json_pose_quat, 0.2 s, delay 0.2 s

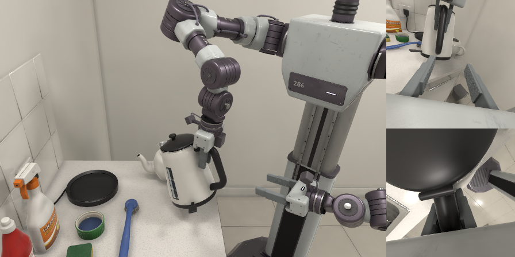R 461 -164 199, 2 -8 -100, -97 -24 0, 24. L 396 9 191, 7 -98 -17, -100 -8 2, 63. Camera 1037 280 740, -66 -57 -49, -67 74 5
{"right": {"position": [0.461, -0.164, 0.199], "rotation": [0.024, 0.787, -0.616, 0.032], "gripper": 0.024}, "left": {"position": [0.396, 0.009, 0.191], "rotation": [0.443, 0.566, -0.516, 0.467], "gripper": 0.063}}

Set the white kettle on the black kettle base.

{"right": {"position": [0.469, -0.168, 0.205], "rotation": [0.031, 0.797, -0.602, 0.042], "gripper": 0.000}, "left": {"position": [0.395, 0.009, 0.191]}}
